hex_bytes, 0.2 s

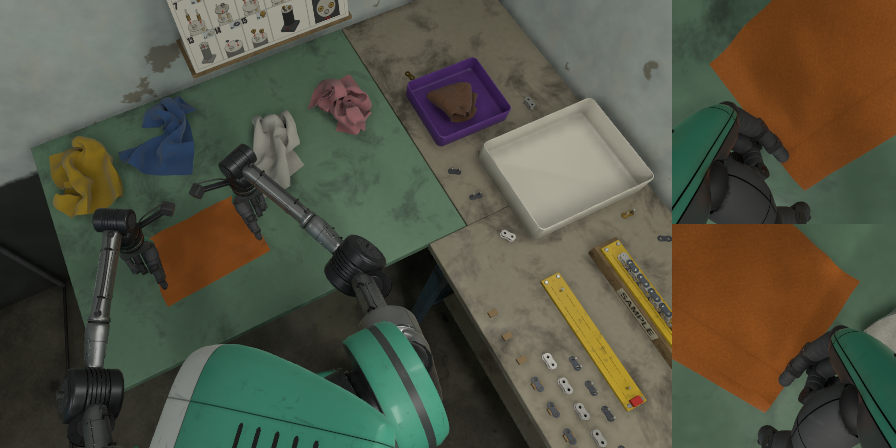R -199 1164 474, 32 70 -64, -37 71 59, 24, tips 15 19 124, 15 74 125, 6 43 74, -10 40 66, -22 39 59. L -406 1161 355, 32 70 -64, 37 -72 -59, 25, tips 15 -19 124, 15 -74 125, 6 -44 74, -10 -40 66, -21 -39 59. Base. Camera 2042, 0 92 39, 100 0 0

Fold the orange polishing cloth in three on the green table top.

8078077E86607EF7F7BD07FF7EE8028008008008008008008008008008008008008077F27F399380C7F3BC9800800800800800800800800800800800800800800800800800800
